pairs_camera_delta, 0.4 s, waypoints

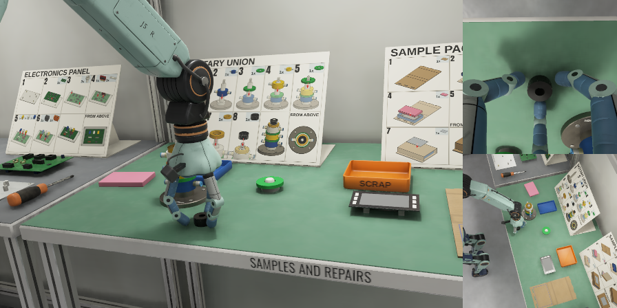R -56 115 809, 9 95 28, -61 -17 77, 44, tips 0 -30 146, 26 15 146, -25 15 147. Camera 352, -9 -95 -28

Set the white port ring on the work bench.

position x=+0 y=-6 z=-2 grip=+22 thumb thumb_x=+0 thumb_y=-14 thumb_z=+0 index index_x=+12 index_y=+7 index_z=+0 middle middle_x=-13 middle_y=+7 middle_z=+0
